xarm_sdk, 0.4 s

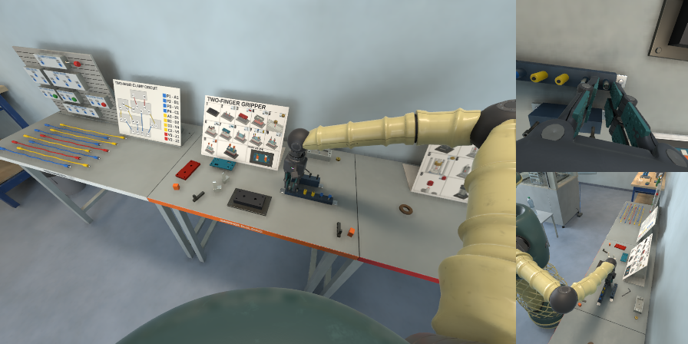R 697 -217 43, 0 0 -100, 54 84 0, 22. Base. Head -6 45. Camera 131 -9 705, 70 -7 -71, -11 -99 0
arm.set_servo_cartesian([697.1, -217.2, 43.3, 179.9, 0.0, 147.3])
arm.set_gripper_position(170)
base.move(0.0, 0.0, 0.0)
head.move(-6.0, 45.3)

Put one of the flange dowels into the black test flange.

arm.set_servo_cartesian([697.4, -216.7, 42.9, 179.9, 0.0, 147.3])
arm.set_gripper_position(22)
base.move(0.1, 0.0, 0.0)
